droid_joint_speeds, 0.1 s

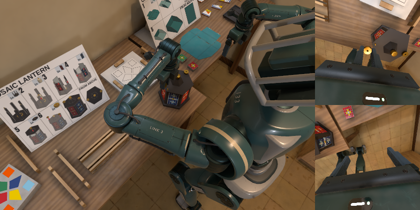R joints 101 74 -89 127 -80 98 -126, 342 -293 233, 0 0 -100, 0 -100 0, 110. L joints 87 30 -79 109 91 -100 89, 405 82 209, -1 1 -100, 17 -99 -1, 22. Torso joints 381. Base. Camera 18 544 1039, 34 -38 -86, -67 -74 6

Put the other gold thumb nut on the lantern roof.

[0.00, 0.00, 0.00, 0.00, 0.00, 0.00, 0.01, 0.00, -0.09, -0.25, -0.09, -0.16, -0.14, 0.09, 0.07, 1.00, 0.000, 0.000, 0.000, 0.00]
